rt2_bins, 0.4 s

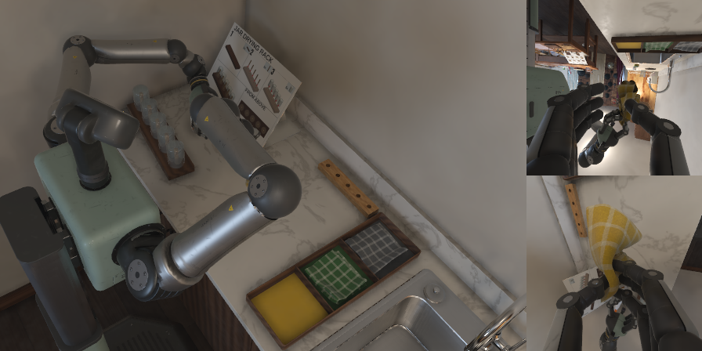R 461 -9 1291, 43 16 -89, -90 0 -44, 8, tips 0 -12 144, 23 3 146, 0 14 146, -23 0 146. L 476 179 1199, -26 -92 -31, 96 -27 -1, 30, tips 0 25 145, 23 -23 147, 0 -23 146, -23 -23 146. Base. Camera -124 -770 2320, 42 49 -76, 81 -58 8

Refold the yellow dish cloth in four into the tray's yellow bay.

0 133 127 129 128 128 119 255 128 128 128 128 128 128 128 128 128 128 128 128 132 119 128 126 128 135 201 128 126 128 128 130 128 128 129 128 128 129 128 128 128 128
